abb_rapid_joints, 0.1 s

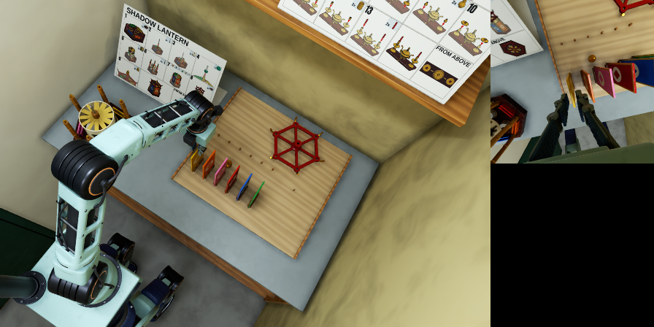R joints -13 28 -19 97 10 57 -10, 530 -9 185, -1 0 -100, 1 -100 0, 19. Torso joints 376. Base. Camera 156 -275 1321, 34 9 -93, 53 -84 12
MoveAbsJ [-13.1,28.3,-18.6,97.2,10.4,56.7,-9.8], vmax, fine, tool0;
g_MoveTo 18.9;
Set_torso [375.5];
Set_base [0.0,0.0,0.0];

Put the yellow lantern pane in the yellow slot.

MoveAbsJ [-13.1,29.3,-18.4,97.4,10.8,55.5,-9.5], vmax, fine, tool0;
Set_base [0.0,-0.1,0.0];
